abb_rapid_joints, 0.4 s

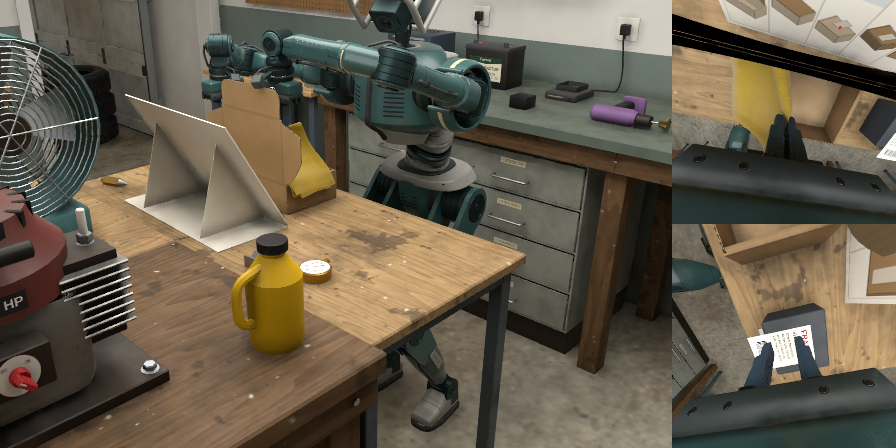R joints 95 72 -75 115 100 -107 -45, 379 -329 136, 0 0 -100, 100 0 0, 30. L joints 111 6 -89 84 -69 95 -100, 411 -49 177, 0 0 -100, 0 -100 0, 4. Torso joints 304. Base. Camera 1462 1212 637, -64 -66 -40, -71 70 -1
T_ROB_R: MoveAbsJ [94.6,72.0,-74.7,115.4,100.2,-106.9,-45.1], vmax, fine, tool0;
T_ROB_R: g_MoveTo 30.0;
T_ROB_L: MoveAbsJ [111.3,5.7,-89.1,84.2,-69.0,95.1,-100.4], vmax, fine, tool0;
T_ROB_L: g_MoveTo 3.6;
Set_torso [304.0];
Set_base [0.0,0.0,0.0];

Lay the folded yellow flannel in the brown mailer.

T_ROB_L: MoveAbsJ [106.1,-5.4,-92.4,76.0,-73.4,89.9,-99.0], vmax, fine, tool0;
T_ROB_L: g_MoveTo 5.5;
Set_base [-0.1,0.1,0.0];
